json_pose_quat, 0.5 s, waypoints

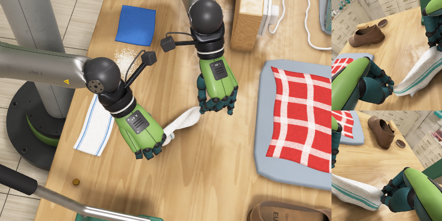R 693 118 944, -2 14 -99, 97 24 2, 0, tips 15 42 124, 22 54 127, 5 41 122, -12 47 121, -27 49 110. L 659 267 940, 1 -16 -99, -100 -5 0, 0, tips 16 -40 123, 23 -50 126, 5 -41 122, -12 -47 122, -28 -88 109. Camera 1084 -68 1865, -43 23 -87, 45 89 2
{"right": {"position": [0.693, 0.118, 0.944], "rotation": [0.051, -0.615, -0.785, -0.052], "gripper": 0.000, "thumb": [0.015, 0.042, 0.124], "index": [0.022, 0.054, 0.127], "middle": [0.005, 0.041, 0.122], "ring": [-0.012, 0.047, 0.121], "little": [-0.027, 0.049, 0.110]}, "left": {"position": [0.659, 0.267, 0.940], "rotation": [0.054, 0.721, -0.688, 0.059], "gripper": 0.000, "thumb": [0.016, -0.040, 0.123], "index": [0.023, -0.050, 0.126], "middle": [0.005, -0.041, 0.122], "ring": [-0.012, -0.047, 0.122], "little": [-0.028, -0.088, 0.109]}}

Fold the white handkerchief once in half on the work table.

{"right": {"position": [0.711, 0.116, 0.943], "rotation": [0.051, -0.634, -0.770, -0.053], "thumb": [0.016, 0.058, 0.118], "index": [0.020, 0.037, 0.121], "middle": [0.005, 0.042, 0.123], "ring": [-0.012, 0.048, 0.122]}, "left": {"position": [0.683, 0.267, 0.940], "rotation": [0.052, 0.707, -0.703, 0.061], "thumb": [0.017, -0.057, 0.115], "index": [0.020, -0.034, 0.119], "ring": [-0.012, -0.048, 0.122], "little": [-0.028, -0.090, 0.109]}}
